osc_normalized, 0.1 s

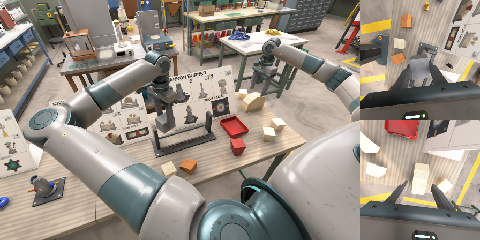R 651 -446 134, 0 0 -100, 100 0 0, 78. L 561 175 209, -1 0 -100, 95 32 -1, 56. Base. Camera 51 313 693, 68 -28 -68, -41 -91 -4

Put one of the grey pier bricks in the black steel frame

[0.000, 0.000, 0.000, 0.000, 0.000, 0.000, -0.22, 0.040, -0.024, -0.096, 0.000, 0.001, -0.088, 0.29, 0.000, 0.000, 0.000]
